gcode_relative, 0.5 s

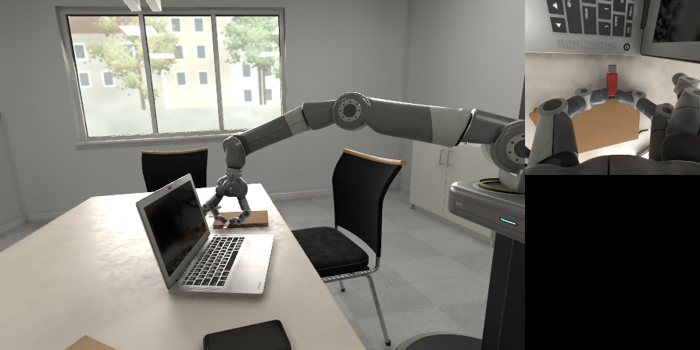R 751 -407 750, 19 2 -98, 94 -28 18, 10, tips 0 -19 158, 30 105 171, 0 14 160, -30 106 171. Camera 750 570 1120, -13 -97 -20, -99 15 -5

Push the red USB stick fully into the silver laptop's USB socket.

G91 G1 X18.7 Y1.6 Z-17.6 A0.2 B0.3 C0.0 S0.0
